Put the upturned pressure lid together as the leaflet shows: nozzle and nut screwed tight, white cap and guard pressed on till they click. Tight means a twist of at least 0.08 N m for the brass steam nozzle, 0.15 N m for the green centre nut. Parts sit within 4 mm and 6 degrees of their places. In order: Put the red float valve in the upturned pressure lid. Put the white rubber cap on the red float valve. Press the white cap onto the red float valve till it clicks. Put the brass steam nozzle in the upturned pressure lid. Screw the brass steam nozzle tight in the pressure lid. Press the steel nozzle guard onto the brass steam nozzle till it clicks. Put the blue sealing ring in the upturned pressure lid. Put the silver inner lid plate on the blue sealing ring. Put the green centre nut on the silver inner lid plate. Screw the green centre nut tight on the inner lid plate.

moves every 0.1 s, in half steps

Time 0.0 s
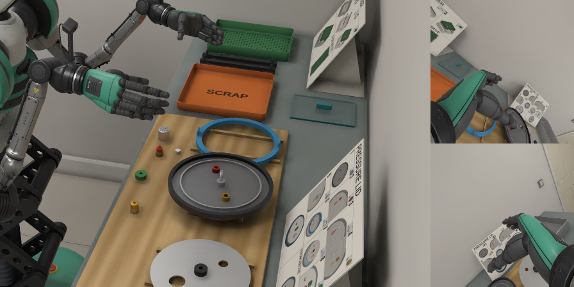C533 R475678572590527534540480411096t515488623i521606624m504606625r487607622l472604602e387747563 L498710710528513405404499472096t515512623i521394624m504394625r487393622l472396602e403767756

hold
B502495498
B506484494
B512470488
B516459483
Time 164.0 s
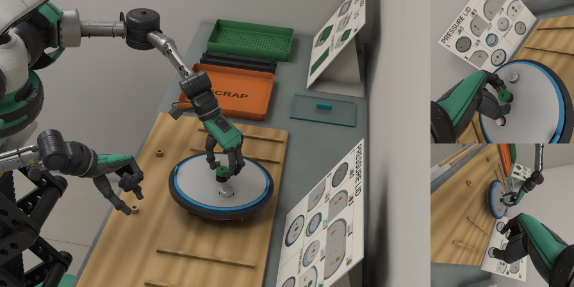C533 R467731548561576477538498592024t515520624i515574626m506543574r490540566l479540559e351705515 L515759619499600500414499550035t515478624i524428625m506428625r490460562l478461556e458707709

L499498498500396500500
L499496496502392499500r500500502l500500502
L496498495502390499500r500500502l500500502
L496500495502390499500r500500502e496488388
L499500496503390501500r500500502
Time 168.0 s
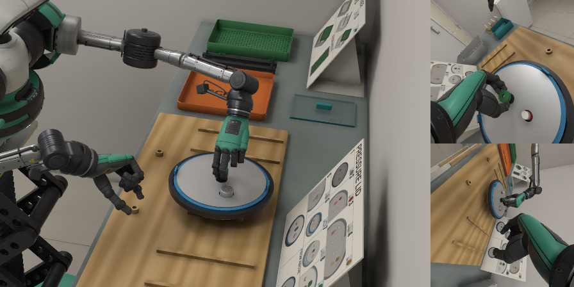C533 R467731548561576477538498592024t515520624i515574626m506543574r490540566l479540559e351704515 L517758619499600500522500597023t515472624i524433625m506435624r490457556l478458551e459712690

L498498501502494499500t500501500i500499500m500499500r500501500
L499498503500492500500t500501500i500498500r500501500
L499500503500482500500t501501500i500498500m500498500
L501500502502448499500t501502500i500497500m500498500e498498568
L499500503502416499500t501503500m500497500
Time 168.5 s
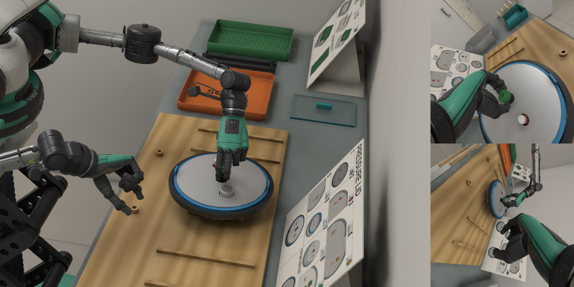C533 R467731548561576477538498592024t515520624i515574626m506543574r490540566l479540559e351704515 L516758619499600502493498600029t515475624i524429625m506432625r490458556l478458551e459712698

L497498503497408499500i500499500
L496498501497410499500t500502500r500500501l500501501
L496498499500412500500
L497498499500414500500r500500501
L497498499500412500500t500501500m500499500r500500503l500500502
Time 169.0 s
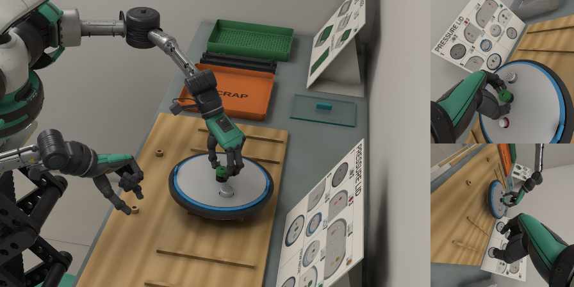C533 R467731548561576477538498592024t515520624i515574626m506543574r490540566l479540559e351704515 L515758619499600500422499563033t515477624i524429625m506430625r490458557l478459552e458706710

L497500499500404500500r500501504l501501503
L499500496500396500500i499500500r500501503
L499498496502390499500i499500500r500500502e507486416
L499498496502388499500r500500502l500500502
L499498496503390501500
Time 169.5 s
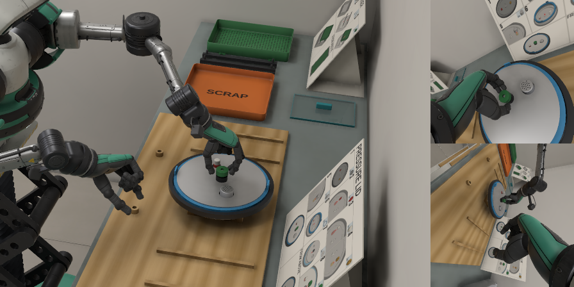C533 R467731548561576476538498592024t515520624i515574626m506543574r490540566l479540559e351704515 L516758619500600499405499470034t515478624i524428625m506429625r490459562l478460556e459703693

L499500496503392501500m501499500r500500502e483506381
L497500499503404501500r500500502l500500502
L497500499503420501500
L497502499503430501500r500500502
L496500499503454501500l500500501
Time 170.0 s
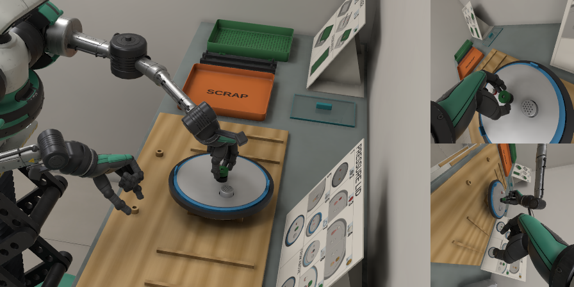C533 R467731548561576476538498592024t515520624i515574626m506543574r490540566l479540559e351704515 L516758618500600500454500411035t515478624i524428625m507428625r490459565l478460558e453706665

L496500499501482502500l501501502
L498500501500496500500
hold
Li500501500m500501500
L500500500502504499500t500496500i500504500m500504500
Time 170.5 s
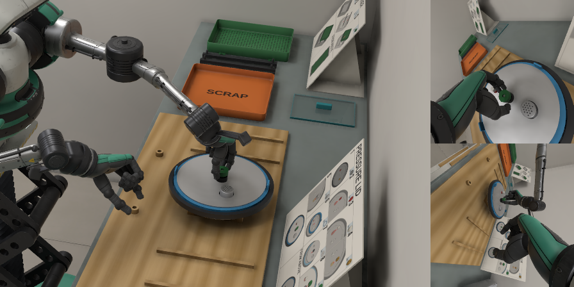C533 R467731548561576476538498592024t515520624i515574626m506543574r490540566l479540559e351704515 L516758618500600500457500410034t515477624i524429625m507428625r490459566l479461560e451706661

L498500501502506499500
L498498501500510500500i500499500m500504500
L500498500500516500500t500497500m500504500
L500500500500540500500m500499500
L501500502500566500500t500497500e533484590
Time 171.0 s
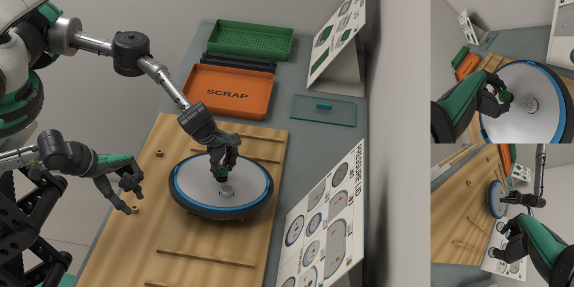C533 R467731548561576477538498592024t515520624i515574626m506543574r490540566l479540559e351704515 L516758618500600501436501423028t515473624i524428625m507431625r490459566l479461560e454706668

L499500503498584501500i500503500m499504499l500500499
L499500504499598503500t501489497i499506499m499508498r500500498l500500498
L499498504501606502500t501483495i499509498m500511497r500500497l501500497e514490609
L501498502500608500500t501485495i499507498m500507497
L501498502498608501500t500484495i499508498m500508497r499500497l501500497
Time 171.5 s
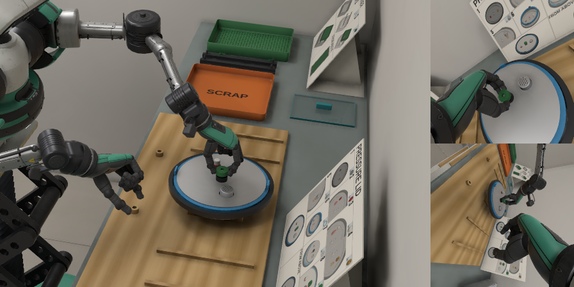C533 R467731548561576477538498592024t515520624i515574626m506543574r490540566l479540559e351704515 L515759619500600502400499506023t516470623i523431625m506434625r491459563l480461557e459703697

L501498502499608503500r499500497e493508582
L503498501499604503500t500485495r500500497l500500498
L502498499498596501500r500499497l500500498e493508538
L500498500496590501500
L502498499498586501500r500499497l500499498
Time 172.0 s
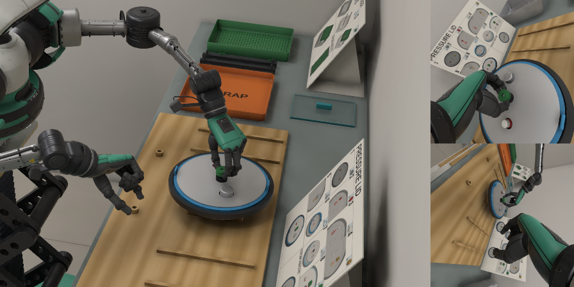C533 R467731548561576477538498592024t515520624i515574626m506543574r490540566l479540559e351704515 L516759619500600501444499583023t515470623i523431625m506433625r490459558l479461553e458706710

L502498499499586503500
L502498499499586503500
L501498497498588501500r499499499l500499499
L501498497500586500500
L499498498500558500500
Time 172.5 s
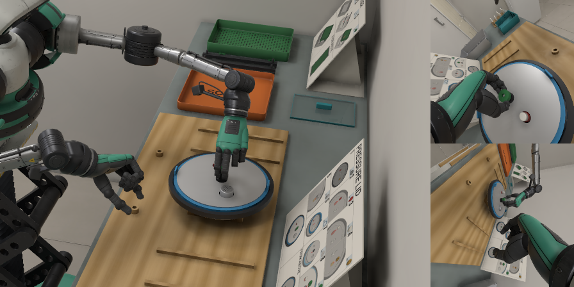C533 R467731548561576476538498592024t515520624i515574626m506543574r490540566l479540559e351704515 L517758619500600501518499598023t515470623i523431625m506434625r490458556l478459551e459712695

hold
hold
L498498501500500500500
hold
Lt500487496i500505499m500506498l500499500
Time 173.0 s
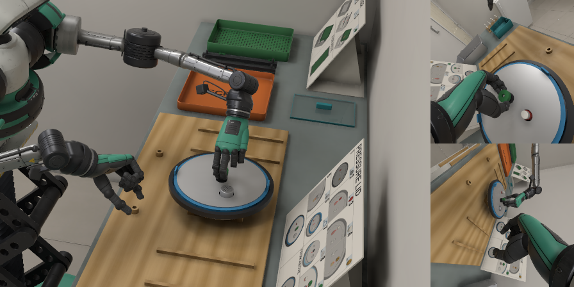C533 R467731548561576476538498592024t515520624i515574626m506543574r490540566l479540559e351704515 L517758619500600500522500597023t515471623i523432625m506434624r490458556l478459551e459712690

L498498501500498500500t500495499i500502500m500502500
L498498501500494500500t500501500i500499500m500499500l500501500
L498498501500492500500m500499500l500501500
L498498501502486499500t500501500i500498500m500498500e501494523
L498498501502456499500t501502500i500497500m500498500
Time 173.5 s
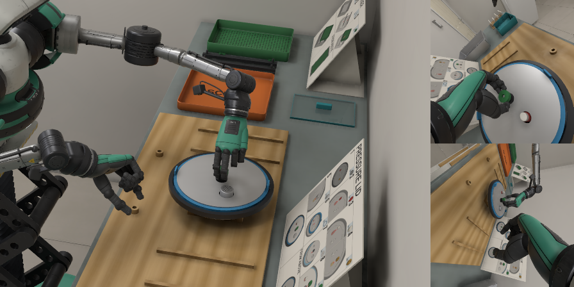C533 R467731548561576477538498592024t515520624i515574626m506543574r490540566l479540559e351704515 L516758619500600501512499599028t514473624i523430625m506432625r489458556l477459551e459712693

L499498503499422498500i500498500
L497500503499408498500i500501500e493478582
L496498501497410499500
L497498499498412501500t500501500m500499500r500500501
L497500499500412500500e498484507
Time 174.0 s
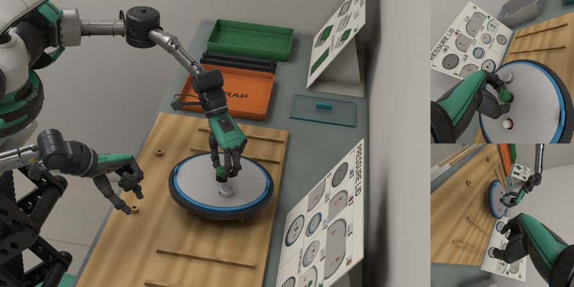C533 R467731548561576476538498592024t515520624i515574626m506543574r490540566l479540559e351704515 L515758619499600501435499576030t515475624i523429625m506430625r489458557l477459551e458706710

L498500501500412500500e501510491
L498498501500406500500
L497500499500396500500
L499498498502390499500
L499500496502390499500
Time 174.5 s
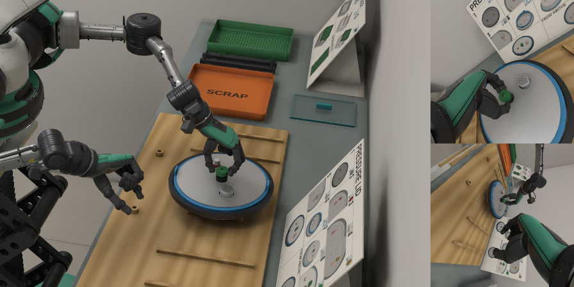C533 R467731548561576476538498592024t515520624i515574626m506543574r490540566l479540559e351704515 L515758619499600500400499494031t515475624i523430625m506429625r490458557l478459551e459706700

L499500496502390499500r500501501l501500501e497490390
L497500497502390499500t500502500i500499500r500500503l501501504
L497498497503402501500
L497500497503418501500m500499500r500500503l500500503
L497500499503426501500t500501500l500500503
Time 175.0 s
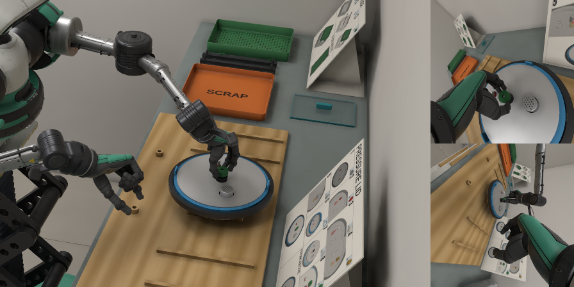C533 R467731548561576476538498592024t515520624i515574626m506543574r490540566l479540559e351704515 L516758618501600500442501418033t515477624i523429625m506429625r490458561l478460556e455707671

L496500499501448502500i500499500r500500502
L496502499500478500500r500500502
Lr500500502l501500502
Lt500501501r500500502
Lr500502503l501501502
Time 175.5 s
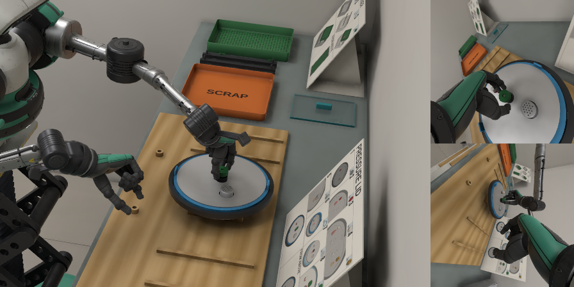C533 R467731548561576476538498592024t515520624i515574626m506543574r490540566l479540559e351704515 L516758618501600500457500410035t515478624i524428625m506428625r490458564l479460559e451707661

Lt500496500i500504500m500505500
L500498500501504502500t500495500
L500498500501510502500t500495500i500504500m500505500
L500498500500514500500t500496500i500499500m501500500
L500498500498534501500t500496500e523490552
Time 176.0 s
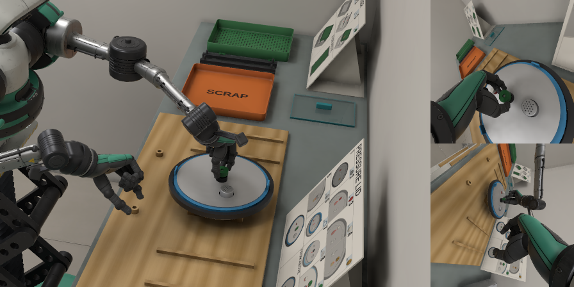C533 R467731548561576477538498592024t515520624i515574626m506543574r490540566l479540559e351704515 L516758618500600501448500414028t515473625i524429625m506431626r490460566l479461560e452707664

L500500500498562501500t500496499i500503500m500503499l500500499
L499500504500582500500t501490497i499507499m499509497r500499498l500500498
L500500506500596500500t501483495i499510498m499512496r500500497l501500497e526490614
L499500504498604501500t501481494r500500497
L499500504499606503500t500481494i499509498m500510497r500500497l501499497
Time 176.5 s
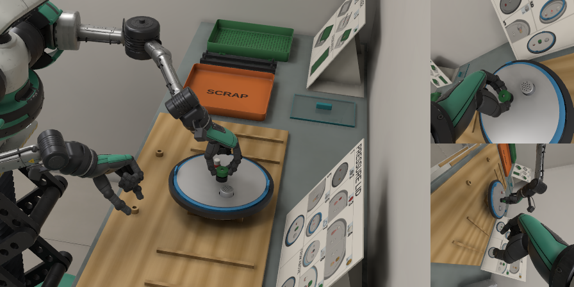C533 R467731548561576477538498592024t515520624i515574626m506543574r490540566l479540559e351704515 L515758619499600501402499482023t517471624i524432625m506433625r490460563l479461557e459705690

L501500504499608503500r500500497e499500595
L501500504498608501500t499481494r500500497l500500498
L501500504498606501500r500499497l500500498
L503500501498598501500e494508540
L503500501498590501500t499482494m500511496r500499497l500499498
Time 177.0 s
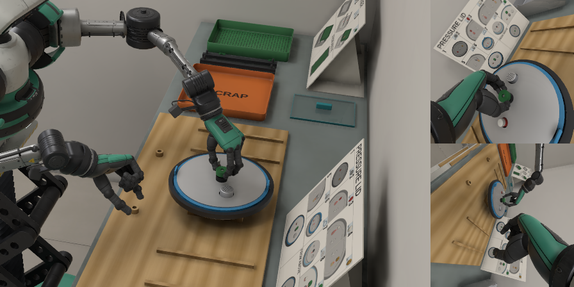C533 R467731548561576477538498592024t515520624i515574626m506543574r490540566l479540559e351704515 L515758619499600501429499571023t516471624i524432625m506433625r490459559l479460553e458706709

L503500501498586501500
L504500501499586503500
L504500501499586503500r500499499l500499499
L504500499499586503500
L504500499499586503500
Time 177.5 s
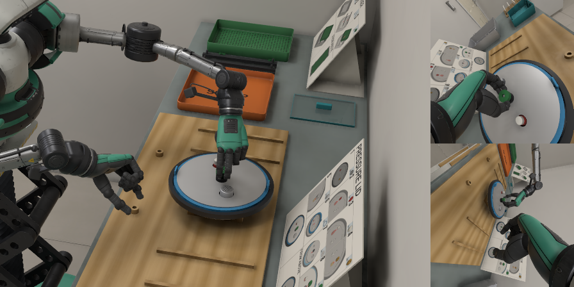C533 R467731548561576476538498592024t515520624i515574626m506543574r490540566l479540559e351704515 L516758619500600501502499600023t516471624i524432625m506434625r490458557l478459552e459712701

L501500497498564501500t499482494m500510496r500499499l500499499
L499500498498528501500
hold
hold
Lt499488497i499505499m500506498
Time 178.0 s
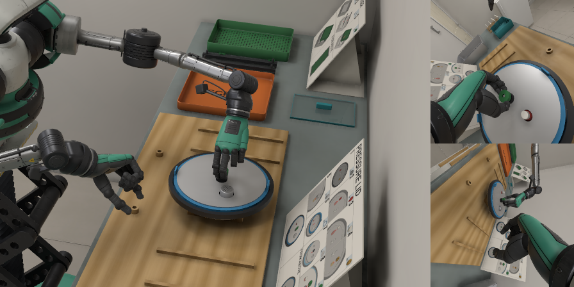C533 R467731548561576476538498592024t515520624i515574626m506543574r490540566l479540559e351704515 L517758619500600500522500598023t515471624i524432625m506434625r490457556l478458551e459712691

L500500500500498500500t499494498i500503499m500503499
L500500500500494500500t501500500i501500500m500501500
L500500500500490500500t500501500i500499500m500499500
L500500500502484499500t500501500i499498500m500498500e500496525
L499500503502452499500t500501500i499497500m500498500
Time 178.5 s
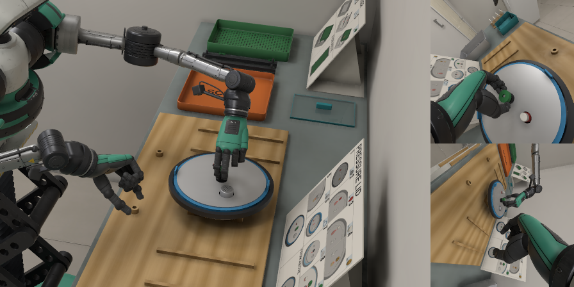C533 R467731548561576477538498592024t515520624i515574626m506543574r490540566l479540559e351704515 L517758619500600501510499600028t515474624i524430625m506432625r490457556l478458551e459712694

L499498503500420500500t500502500i500497500m500497500
L497498503498408501500t501503500i500497500m500497500e493480578
L496498501498410501500r500500501
L496498499500412500500t500502500i500501500m500498500r500503503l500501501
L495500497500412500500i500501500r500502506l501502505
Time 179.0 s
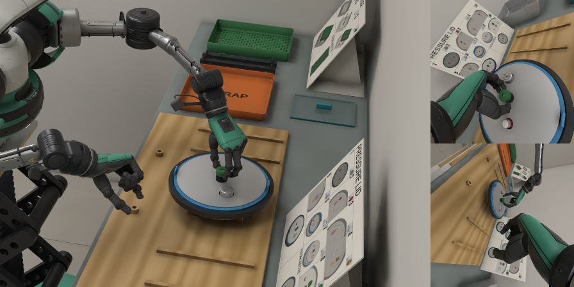C533 R467731548561576476538498592024t515520624i515574626m506543574r490540566l479540559e351704515 L515758619499600501434499575034t515477624i524428625m506428625r490459558l478459551e458707710

L497498499500412500500r500501504l501503505
L497498499500406500500t500501500r500500503l501501505
L499498498502396499500r500500502l500500504
L499500496502392499500r500500502
L499498496502390499500r500500502
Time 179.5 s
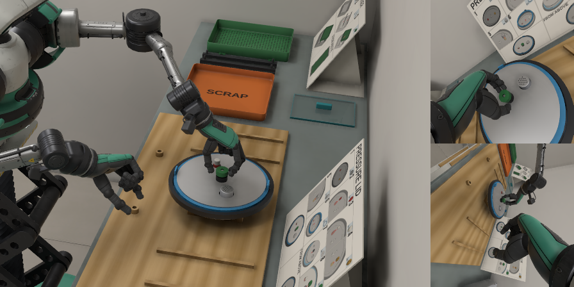C533 R467731548561576476538498592024t515520624i515574626m506543574r490540566l479540559e351704515 L515758619499600499400499492035t515478624i524428625m506428625r490460563l478460559e459703699

L499498496502390499500r500500502e495500392
L497500497503390501500r500500502l501501501
L497500497503404501500
L497500497503420501500r500500501
L497500499503430501500
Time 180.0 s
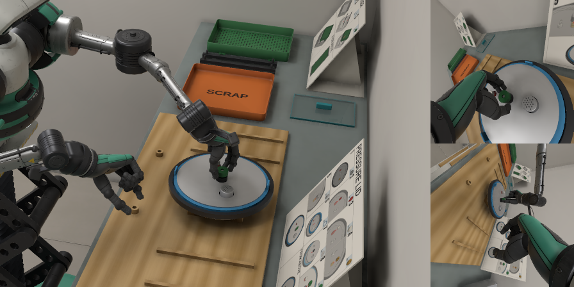C533 R467731548561576476538498592024t515520624i515574626m506543574r490540566l479540559e351704515 L516758618500600500443500418035t515478624i524428625m506428625r490460566l479461560e455705671

L496500499503450501500
L496500499501478502500
L498500501500494500500
hold
Li500501500m500501500
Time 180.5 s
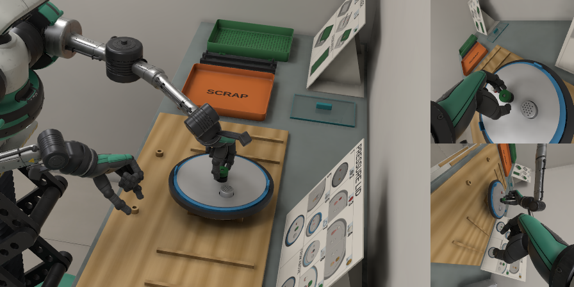C533 R467731548561576476538498592024t515520624i515574626m506543574r490540566l479540559e351704515 L516758618500600500458500409035t515478624i524428625m506428625r490460566l479461560e450706660

L500500500500504500500t500496500i500505500m500505500
L498500501502506499500i500505500
L498500501502508499500t500496500i500501500m501505500
L500500500500514500500t500496500m501505500
L500498500498534501500m500500499e523488553
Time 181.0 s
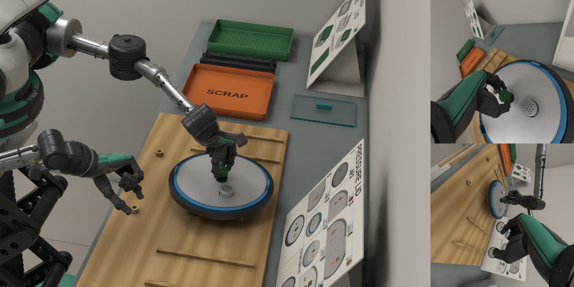C533 R467731548561576477538498592024t515520624i515574626m506543574r490540566l479540559e351704515 L516758618500600501449501414026t516473624i524430626m507433626r490460566l479461560e452706664

L500498500498562501500t499496500m500500499
L501500502500584500500t499500500i500502499m500502499
L499500504500596500500t501493498i500506499m500507499r500500499l500499499e526486607
L499500503499604503500t502485495i499509498m500510497r500500497l500500497
L499498503499608503500t502480494i499510498m500510497
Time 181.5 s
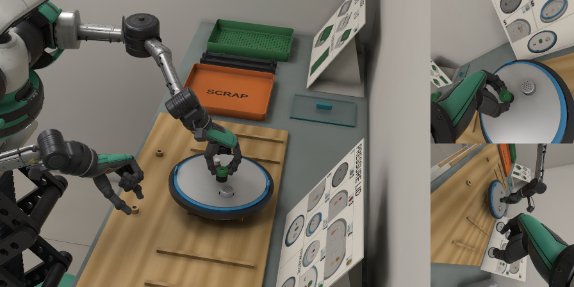C533 R467731548561576477538498592024t515520624i515574626m506543574r490540566l479540559e351704515 L515759619499600501402499482023t515471624i524431625m506434625r490460564l479461558e459703690

L499498503498608501500r500500497l501500497e499500597
L501498502498608501500m499510496r500500497
L500500500499606503500i498511497l501499498
L500500500499598503500r500500497l500500498e494508540
L500500500498590501500
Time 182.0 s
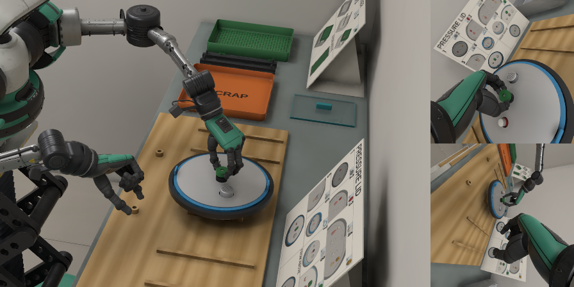C533 R467731548561576477538498592024t515520624i515574626m506543574r490540566l479540559e351704515 L516758619500600501429499571022t515470624i523431625m505435625r491460560l479461554e458704709

L500498500498586501500t502483494r500499497l500500498
L500498500499586503500
L500498500499586503500
L502498499501586502500r499499499l500499499
L502498499500586500500
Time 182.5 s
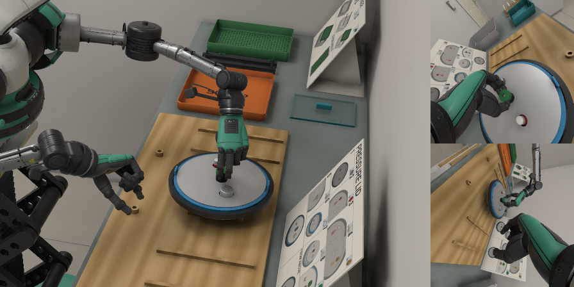C533 R467731548561576476538498592024t515520624i515574626m506543574r490540566l479540559e351705515 L517758619500600501502499600022t516470624i523431625m505435625r490459557l479460552e459712701

L498498501498564501500
L498498501500530500500r500499499l500499499
Lt501485496i499509498m501508497
Lt501487497i499508499m501507498r500499499l500499499
L498498501500500500500t501487496i499508498
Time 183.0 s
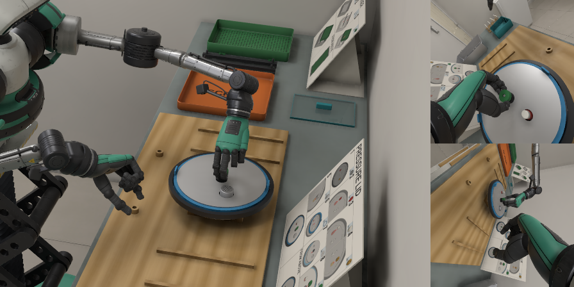C533 R467731548561576477538498592024t515520624i515574626m506543574r490540566l479540559e351705515 L517758619500600500523500597023t515471624i523431626m506435625r490457556l478458551e459712690

Lt501486496m500508497
hold
hold
hold
L498498501500500500500
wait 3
L499498503500496500500t501490497i500505499m500505498
L499500503502494499500t500498500i500501500m500501500
L497500503502492499500t500501500i500499500m500499500
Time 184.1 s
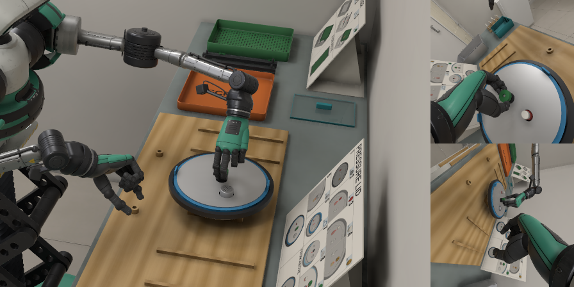C533 R467731548561576477538498592024t515520624i515574626m506543574r490540566l479540559e351705515 L517758619500600500521500598024t515471624i524431625m506434625r490457556l478458551e459712691

L499498503500482500500t500501500i499499500m500499500
L499500503500450500500t501502500i500498500m500498500
L499500504502420499500t501502500i500497500m500498500
L497500503499408498500t500504500i500496500m500497500e494480580
L496498501497410499500t500503500i500498500m500497500
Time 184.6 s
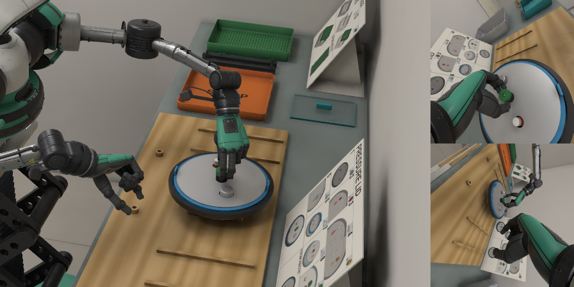C533 R467731548561576477538498592024t515520624i515574626m506543574r490540566l479540559e351705515 L516758620500600501469498595031t515475624i524427626m506430626r490457556l478458551e458711706

L496500499497412499500
L495500497500412500500t500502500i500501500r500501502l500501501
L497500497500412500500i500502500r500501504l500502504
L497500497500406500500l501503504
L497498499502396499500m500500499r500501506l501501505
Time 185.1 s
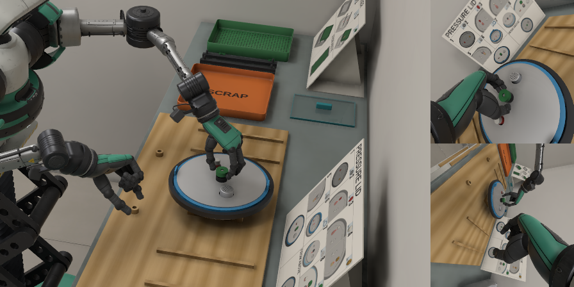C533 R467731548561576476538498592024t515520624i515574626m506543574r490540566l479540559e351704515 L515759619498600500409499541035t515478624i524428626m506428626r490458559l478461554e459704707

L499498496501392497500
L499500496501390497500r500501505l500499503
L499500496502390499500r500500502l500500502e496500388
L497500497503392501500r500500502
L497498497503402501500
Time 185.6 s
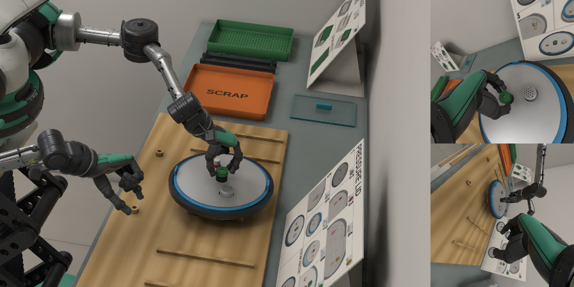C533 R467731548561576476538498592024t515520624i515574626m506543574r490540566l479540559e351704515 L516758619500600500417500445035t515478624i524428626m506428625r490459565l478461559e458704682

L497500497503416501500l501500501
L497500499503428501500
L496502499501452502500
hold
hold
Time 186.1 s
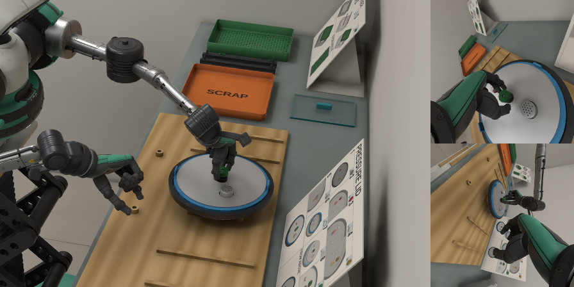C533 R467731548561576477538498592024t515520624i515574626m506543574r490540566l479540559e351704515 L516758618500600500457500410035t515478624i524428626m506428625r490459566l479461560e451707661

hold
L498498501501502497500t500496500i500505500m500504500
L498498501501506497500t500495500
L500500500500512500500i500506500m500504500
L500500500498520501500t500496500i500500499m500504500
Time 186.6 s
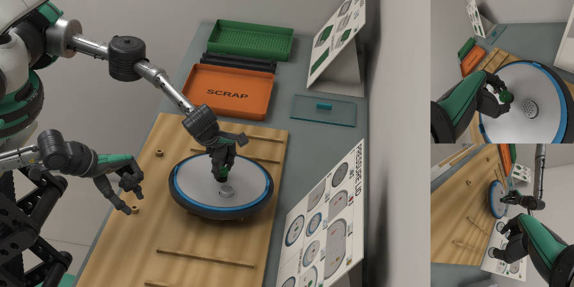C533 R467731548561576477538498592024t515520624i515574626m506543574r490540566l479540559e351704515 L516758619501600501453501412028t515474624i524431626m506432625r490459566l479461560e452707664

L500500500500546500500t501500500i500502499m500499500e526488563
L501500502500574500500t501490497i499508498m500504498r500500499l500500499
L499500504501590502500t501481494i499512497m500509496r500500497l500500497
L499498503501596502500t501475492i498514497m500512496
L501498502500600500500t502473490i498515496m500511496r500500497l501500497e511490601
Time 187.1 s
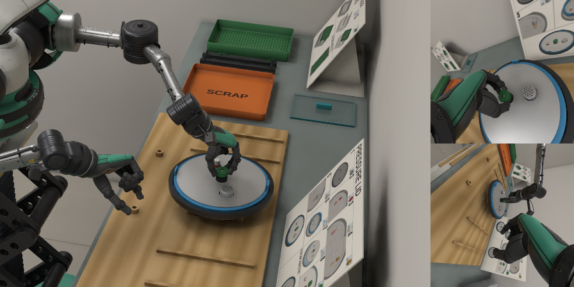C533 R467731548561576477538498592024t515520624i515574626m506543574r490540566l479540559e351705515 L515759619500600501408500461023t516472624i524433625m506434624r490460564l479461557e459704687

L501498502498600501500t502472489i498516495m499512495r500500497
L501498502498570501500r500500497l501499498
L500498500500530500500r500500497l500500498
Lt502474490m500511496r500500497l500500498
Lt501482494i498512497m501507498l500500498
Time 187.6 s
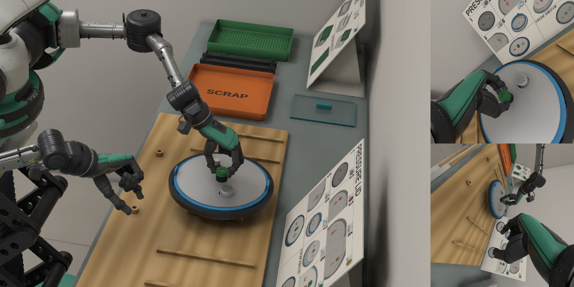C533 R467731548561576477538498592024t515520624i515574626m506543574r490540566l479540559e351705515 L515759619500600501401500511022t515471624i525433625m505435624r490460559l479460554e459704701

L500498500498500501500r500499498l500499498
hold
L500498500500506500500r499499498l500499499
L500498500501524502500
L500498500501542502500e496498528
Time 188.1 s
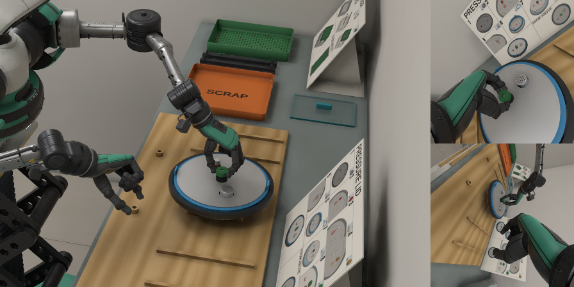C533 R467731548561576477538498592024t515520624i515574626m506543574r490540566l479540559e351705515 L515759619500600501402500519023t515471624i525434626m506434625r490459557l479459551e459704702

L500498500500550500500r500498499l500499499
L500498500500550500500
L500498500498550501500
L500498500498550501500
L500498500500550500500
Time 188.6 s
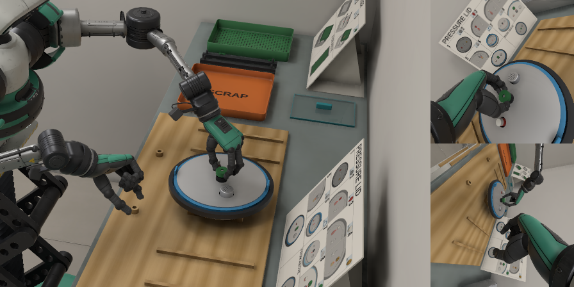C533 R467731548561576477538498592024t515520624i515574626m506543574r490540566l479540559e351704515 L516759619500600500421500561023t515472624i525434626m506435625r490457556l478458550e458706710

L500500500500550500500
L499500498500550500500
L499498498500550500500t500478493i497513496m499508497e503510491
L499498498501550502500t500475491i497515495m499509496
L499500498500546500500t500472490i498516495m500510496
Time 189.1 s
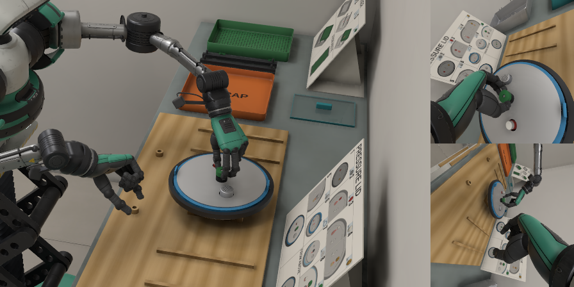C533 R467731548561576476538498592024t515520624i515574626m506543574r490540566l479540559e351705515 L516759619500600500456500590022t518472624i523433626m505436624r490457556l478458550e458710709

L497500499500534500500t499472489i498517494
L497498499500524500500t497472489m501508497
L497498499500520500500
L497498499500518500500
L497498499502516499500
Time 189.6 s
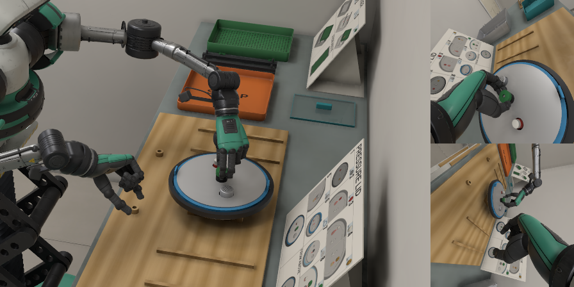C533 R467731548561576476538498592024t515520624i515574626m506543574r490540566l479540559e351705515 L516759619500600500478500598022t518472624i523434625m506437624r490457556l478458550e459712705

L497498499502516499500
L497498499500518500500
L497498499500518500500t497472489i499516495
L497498499500518500500
L498498501500500500500
